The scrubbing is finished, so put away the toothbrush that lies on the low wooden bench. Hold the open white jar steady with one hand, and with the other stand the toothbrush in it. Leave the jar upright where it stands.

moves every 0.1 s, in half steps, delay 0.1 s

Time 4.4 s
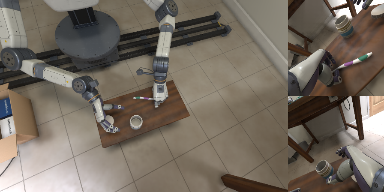C569 R484659281586550487486500401091t515494624i521600625m504600625r488600622l472600605e369638341 L530681314500600500488500599012t517472606i517434608m506457574r490460566l478461559e539626420

L501512502t501499500i501503499m500500499
L501514502t501500501i500500501m500500501
L500514500
L500512500m500500501
L500500500
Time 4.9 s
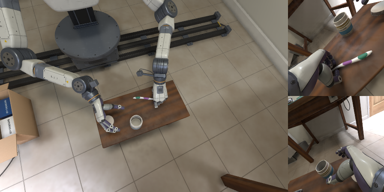C569 R484659281586550487486500401091t515494624i521600625m504600625r488600622l472600605e369638341 L530684314500600500487500599011t518472606i518436607m506457574r490460566l478461559e538627420

Li499498501
L500500500i499498501
hold
Li500498501
hold
Lt500495500i501504501
Li500505500
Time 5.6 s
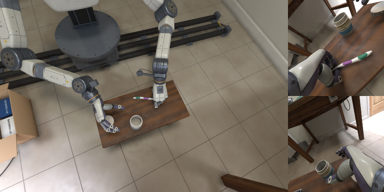C569 R484659281586550487486500401091t515494624i521600625m504600625r488600622l472600605e369638341 L530683314500600500488500599011t518472607i518435608m506457575r490460566l478461559e538627420

Li500505500
Lt500498500i500505500
Li501505500
Lt500498500i501505500
Lt500497500i501505500
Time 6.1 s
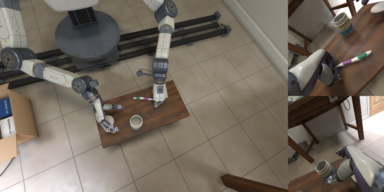C569 R484659281586550487486500401091t515494624i521600625m504600625r488600622l472600605e369638341 L530683314500600500488500599002t518466607i519443608m506457575r490460566l478461559e538627420

Lt500497500i500505500
Lt500497500i500504500
Lt500500499i500501499m500500499
Lt501497497i501503497m500500498r500500498l501499499
Lt501495496i501505496m500500497r500500497l501499497
Lm500500497r500500497
